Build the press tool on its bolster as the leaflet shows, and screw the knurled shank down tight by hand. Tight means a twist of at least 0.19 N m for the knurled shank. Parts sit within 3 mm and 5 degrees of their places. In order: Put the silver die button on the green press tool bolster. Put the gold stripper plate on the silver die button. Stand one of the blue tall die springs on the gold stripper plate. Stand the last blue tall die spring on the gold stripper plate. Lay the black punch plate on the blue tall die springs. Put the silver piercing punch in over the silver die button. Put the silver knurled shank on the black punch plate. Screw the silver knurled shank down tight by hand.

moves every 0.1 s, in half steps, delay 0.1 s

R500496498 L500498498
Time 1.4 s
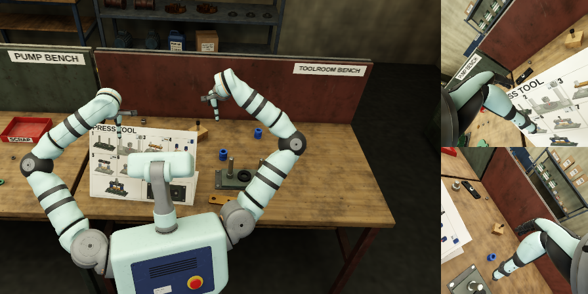C541 R501681504500600500473500596081t513490603i518589604m503590605e566674453 L414694492500600500527500404081t513510603i518411604m503410605e367686431

E510499
E535496
R500498496 L500496496 E568492
E597489
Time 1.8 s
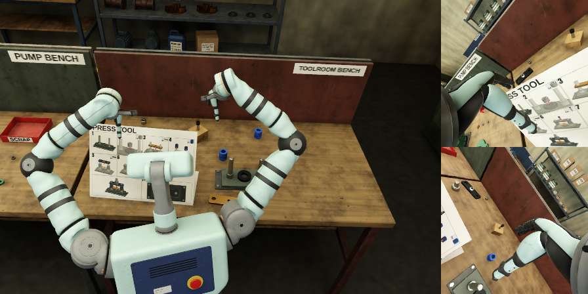C541 R501681504500600500473500596081t513490603i518589604m503590605e566674453 L414694492500600500527500404081t513510603i518411604m503410605e367686431

E612488
E608488
R499496497 E586491
E552494
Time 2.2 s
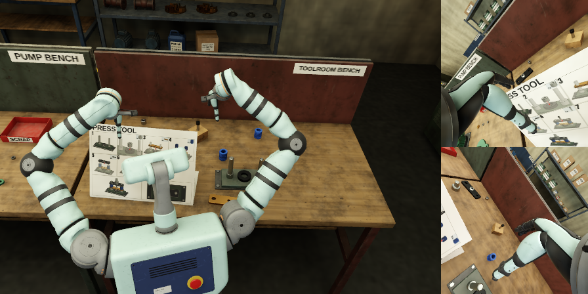C541 R501681504500600500473500596081t513490603i518589604m503590605e566674453 L414694492500600500527500404081t513510603i518411604m503410605e367686431

hold
hold
hold
hold
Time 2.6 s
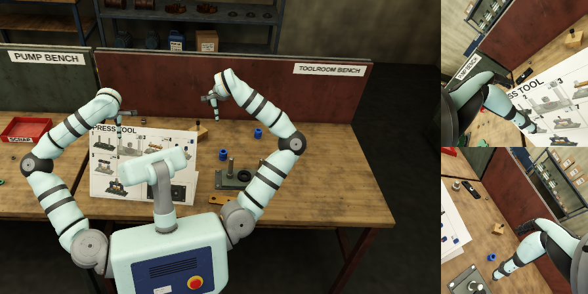C541 R501681504500600500473500596081t513490603i518589604m503590605e566674453 L414694492500600500527500404081t513510603i518411604m503410605e367686431

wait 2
L500496497
R501490496 L501490496e501492496
R502480494e498486499 L501480493e501478488
R502470491502500501500e498476499 L501470493502500501500e504466485
R501464493e500466497 L501464493e505460484
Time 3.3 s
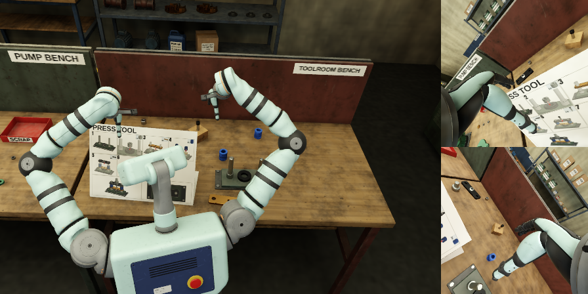C541 R501679504500600500473500596081t513490603i518589604m503590605e566673453 L414692491500600500527500404081t513510603i518411604m503410605e367683429

R502460494e498458493 L501458493e506454482
R501454496e496454492 L501454496e509450485
R500448497503500500500e493450492 L501450498e512448484
R498448499e493450492 L500448497503500500500e511450486
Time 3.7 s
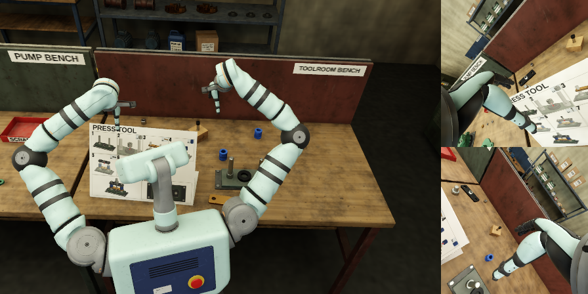C541 R502670503499600500473500596081t513490603i518589604m503590605e566663451 L415683490499600500527501404081t513510603i518411604m503410605e369671425

R500456497500500500500e495454494 L500456497e509458489
R500460497e498456493 L500460497e509458492
R500456497e496454492 L498456499e510456490
R500458497e496456492 L500458497e509458492
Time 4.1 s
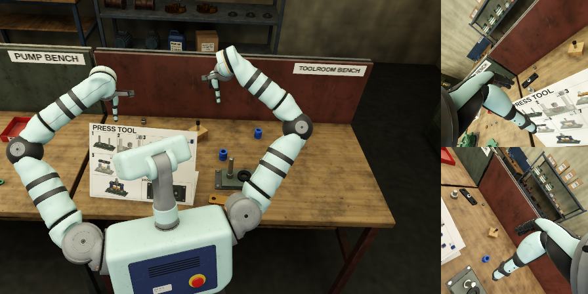C541 R502660503499600501473499596081t513490603i518589604m503590605e565652448 L415673490500600501527501404081t513510603i518411604m503410605e371660421

R500462497e496458495 L500462497e508462493
R498460499e496456495 L500460497e510460493
R500456500e495454494 L500456497500500500500e510458493
R500456497e495454494 L500456497e510458493
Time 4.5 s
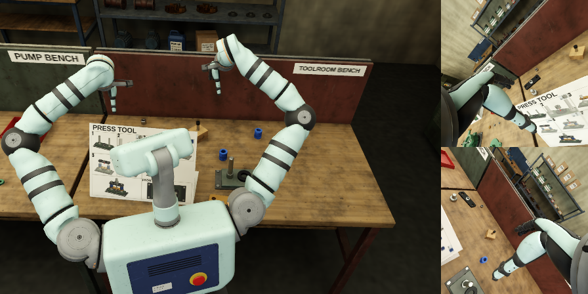C541 R502651503499600501473499596081t513490603i518589604m503590605e564642446 L415664490500600501527501404081t513510603i518411604m503410605e373650418

R500458497e495456494 L500460497e510458493
R500460497e496458495 L498462499e509462495
R498458499e495458496 L498458499e511462496
R500456500e494456495 L498454499e512458494
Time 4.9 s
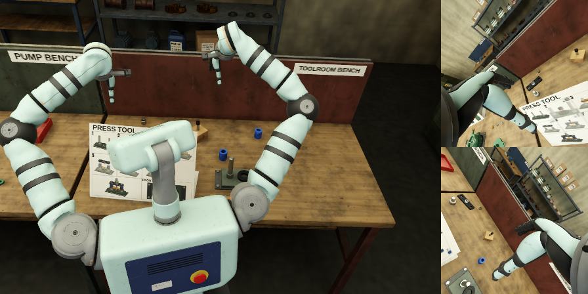C541 R502642503499600501473499596081t513490603i518589604m503590605e564632444 L415655490499600501527501404081t513510603i518411604m503410605e375640416

R500458497e494458495 L500458497e511460496
R500460497e495460496 L500462497e510464497
R498460499e494460495 L498460499500500500500e510464497
R498460499e494460495 L500460500e510464497
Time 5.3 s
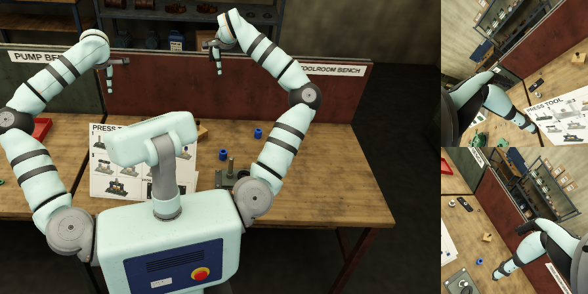C541 R502633503499600501473499596081t513490603i518589604m503590605e563622442 L414646490499600501527501404081t513510603i518411604m503410605e377631414

R498464499e495460496 L501464498e507464498
R500460497500500500500e493454492 L500460497e507462498
R500458497e492452491 L497458498e508462499
R501460498e493456492 L500460497e508464499
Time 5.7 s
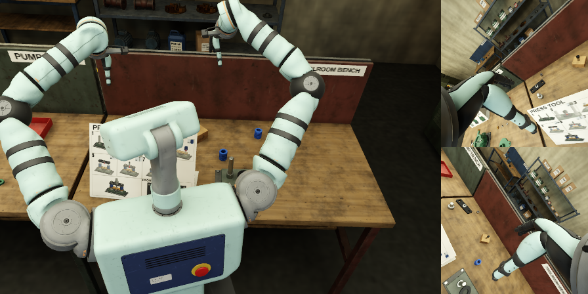C541 R501625503499600500473499596081t513490603i518589604m503590605e562613441 L415638491500600501527501404081t513510603i518411604m503410605e378622413

R498462499e494458495 L500464497500500500500e507466501
R498460499500500500500e492454494 L498462499e507464501
R500458500e493452492 L498458499e508462499
R498460499e493454492 L500460497e507462501
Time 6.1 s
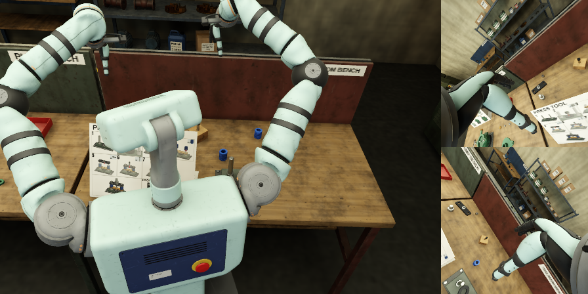C541 R501616504500600500473500596081t513490603i518589604m503590605e561602438 L414629491500600500527501404081t513510603i518411604m503410605e380614412

R500462497e494456495 L500462497e507464501
R500464497e495458496 L498466499e504466501
R500472497500500500500e498462499 L498472499e502470501
R498480499e500472500 L500480497e500478503
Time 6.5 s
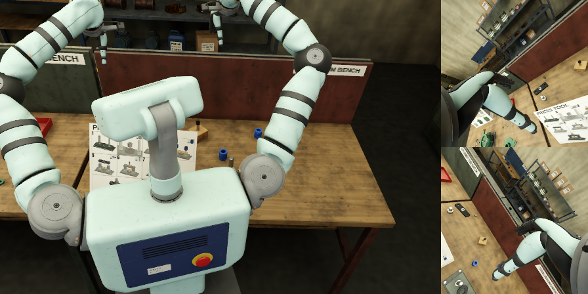C541 R501608504500600500473500596081t513490603i518589604m503590605e560592437 L414622491500600500527500404081t513510603i518411604m503410605e381605412

Re499486502 L501490498498500499500
hold
hold
hold
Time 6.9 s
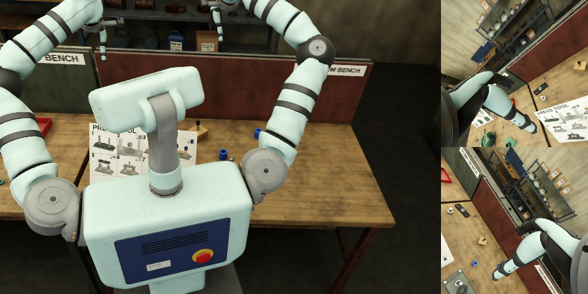C541 R501607504500600500473500596081t513490603i518589604m503590605e560588437 L414620492500600500527500404081t513510603i518411604m503410605e381602412

hold
hold
R501494496 E493506
E470526
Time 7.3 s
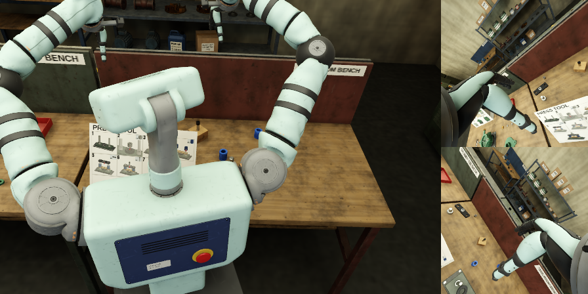C541 R501607504500600500473500596081t513490603i518589604m503590605e560589436 L414619492500600500527500404081t513510603i518411604m503410605e381602412

E438554
E409580
L499496497 E393593
E396591
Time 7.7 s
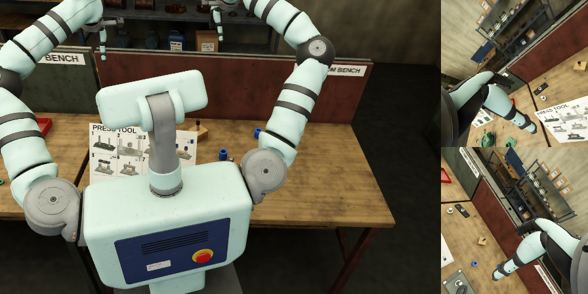C541 R501606504500600500473500596081t513490603i518589604m503590605e560589436 L414619492500600500527500404081t513510603i518411604m503410605e381602412

E418571
E451542
hold
hold
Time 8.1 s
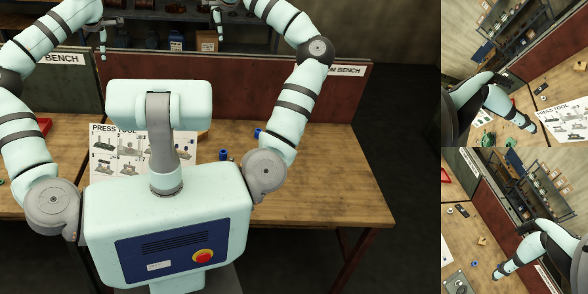C541 R501606504500600500473500596081t513490603i518589604m503590605e560589436 L414619492500600500527500404081t513510603i518411604m503410605e381602412

hold
hold
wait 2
E497499
E480492
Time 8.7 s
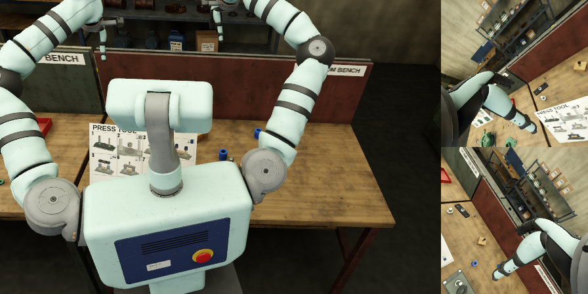C541 R501606504500600500473500596081t513490603i518589604m503590605e560589436 L414619492500600500527500404081t513510603i518411604m503410605e381602412

E453481
E420467
E390455
E367445
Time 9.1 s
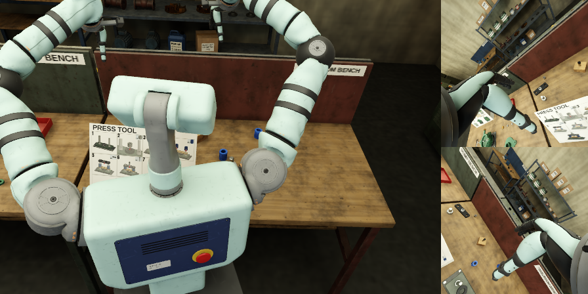C541 R501606504500600500473500596081t513490603i518589604m503590605e560589436 L414619492500600500527500404081t513510603i518411604m503410605e381602412

E355441
E355441
E366445
E388454
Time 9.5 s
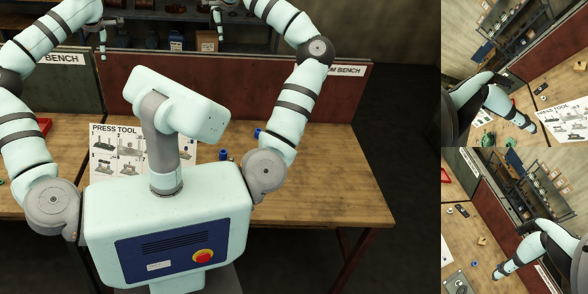C541 R501606504500600500473500596081t513490603i518589604m503590605e560589436 L414619492500600500527500404081t513510603i518411604m503410605e381602412

E418466
E453481
hold
hold
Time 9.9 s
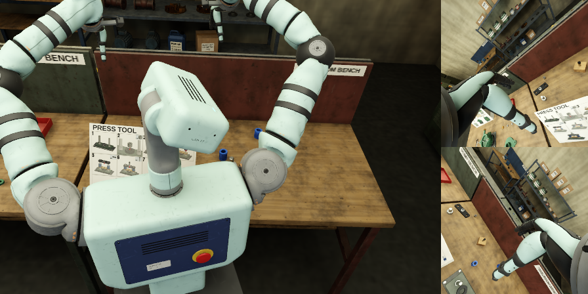C541 R501606504500600500473500596081t513490603i518589604m503590605e560589436 L414619492500600500527500404081t513510603i518411604m503410605e381602412

hold
hold
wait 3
B500500497
B500501491
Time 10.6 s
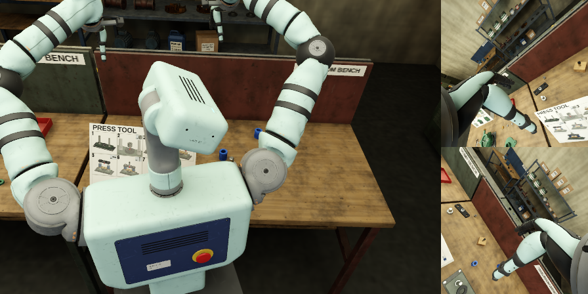C541 R501606504500600500473500596081t513490603i518589604m503590605e560589436 L414619492500600500527500404081t513510603i518411604m503410605e381602412

B501502485
B501503480
B501504474
B501505468
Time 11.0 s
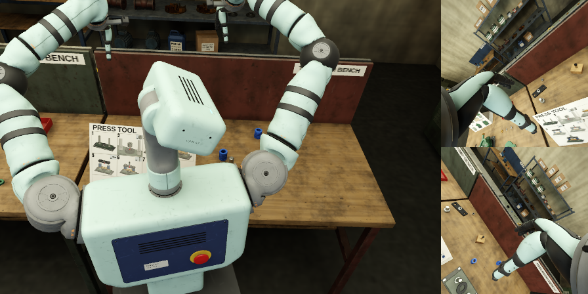C541 R507606503499600500477500597081t513490603i518589604m503590605e562589433 L419619494500600500523500403081t513510603i518411604m503410605e382602416

B501505463
B502506458
B502507453
B502507448
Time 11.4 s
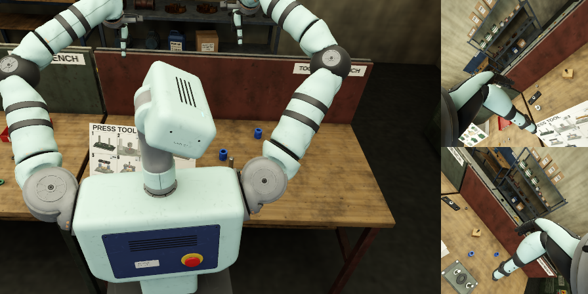C541 R519606499500600500488500599081t513490603i518589604m503590605e567589423 L431619500500600500512500401081t513510603i518411604m503410605e386602426

B502508444
B503509439
B503509435
B503509432
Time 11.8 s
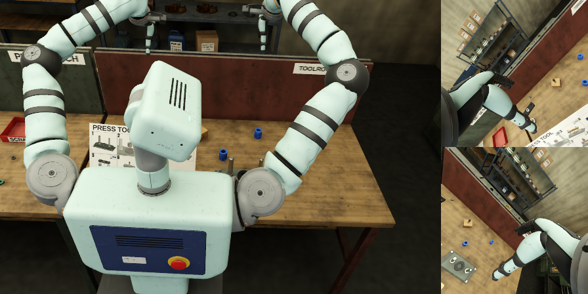C541 R538606490499600500506500600081t513490603i518589604m503590605e572589406 L452619506500600500494500400081t513510603i518411604m503410605e394602441

B503510429
B503510426
B503511423
B503511422
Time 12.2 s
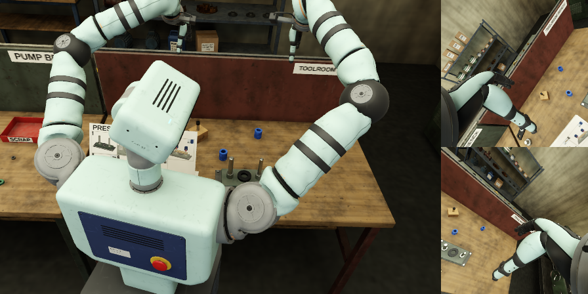C541 R559606474500600500527500596081t513490603i518589604m503590605e574589385 L478619509500600500472500404081t513510603i518411604m503410605e408602458

B504511420
B504511418
B504512417
B504512417
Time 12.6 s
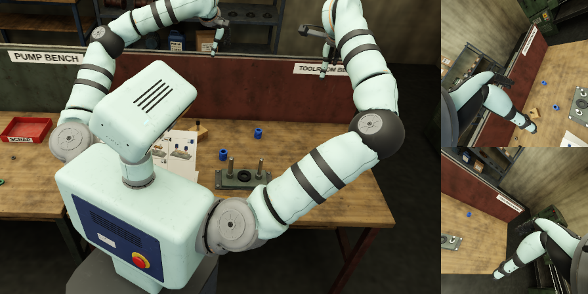C541 R578606450500600500550500586081t513490603i518589604m503590605e570589361 L508619504500600500449500414081t513510603i518411604m503410605e428602473

B504511417
B503511418
B503512418
B504512419
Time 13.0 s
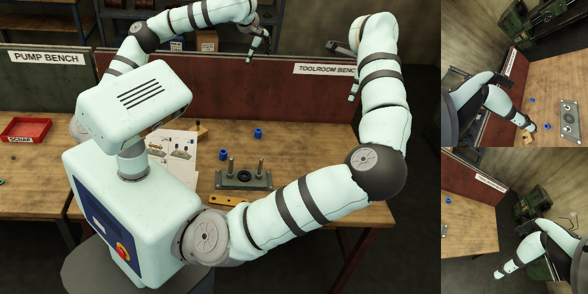C541 R591606422500600500571500571081t513490603i518589604m503590605e560589337 L537619492500600500429500430081t513510603i518411604m503410605e451602482

B504511421
B503510423
B503510425
B503510427
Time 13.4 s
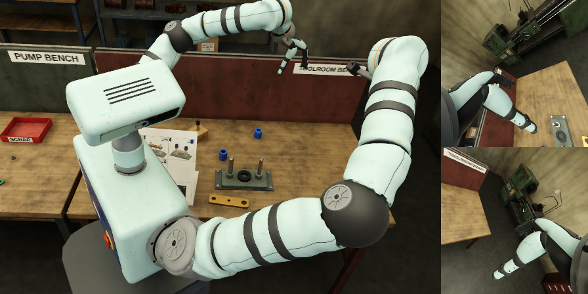C541 R596606393500600500586500551081t513490603i518589604m503590605e545589318 L561619474500600500414500449081t513510603i518411604m503410605e475602485

B503510430
B503510434
B503509438
B502508442
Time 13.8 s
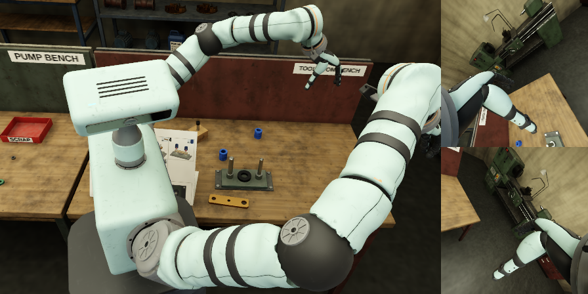C541 R594606366500600501595500531081t513490603i518589604m503590605e529589305 L578619453500600500405500469081t513510603i518411604m503410605e497602483

B502507447
B502507451
B502506455
B502505460
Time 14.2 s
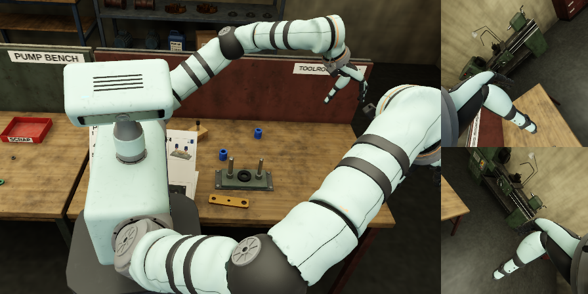C541 R589606347500600501599500514081t513490603i518589604m503590605e514589297 L588619435500600500401500486081t513510603i518411604m503410605e513602478

B501505466
B501504472
B501503477
B501503483
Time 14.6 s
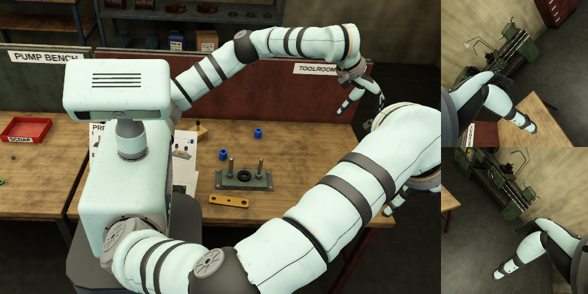C541 R584606334500600501600500503081t513490603i518589604m503590605e504589293 L592619422500600500400500497081t513510603i518411604m503410605e523602473

B500502489
B500501494
B500505498
B500516500
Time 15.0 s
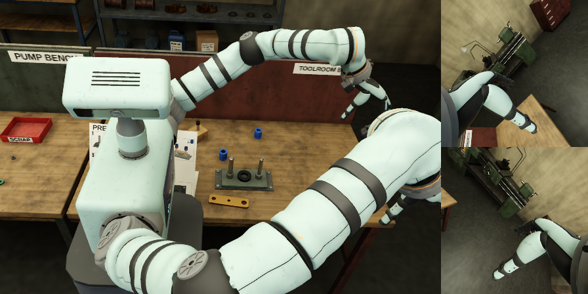C541 R582606331500600500600500500081t513490603i518589604m503590605e500589293 L594619418500600500400500501081t513510603i518411604m503410605e526602472

B500525501
B500525501
B500515500
hold
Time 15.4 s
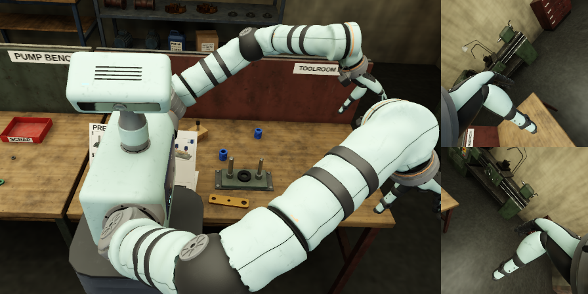C541 R582606339500600501600500500081t513490603i518589604m503590605e501588302 L594619426500600500400500501081t513510603i518411604m503410605e526602481

hold
hold
hold
hold
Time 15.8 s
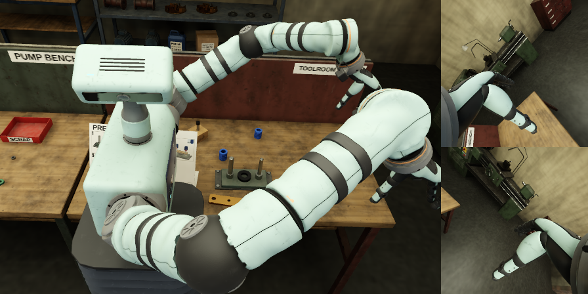C541 R582606340500600501600500499081t513490603i518589604m503590605e500589302 L594619427500600500400500501081t513510603i518411604m503410605e526602481

hold
hold
hold
hold
